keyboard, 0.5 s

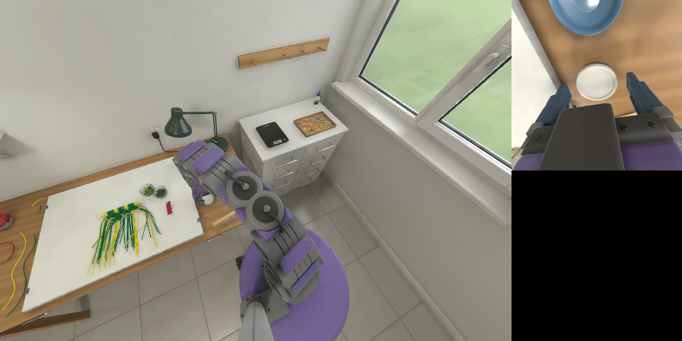R -284 929 417, 0 100 0, 92 0 38, 94. Camera 981, 0 84 55, 100 0 0

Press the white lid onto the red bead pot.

> a3 r80 s1
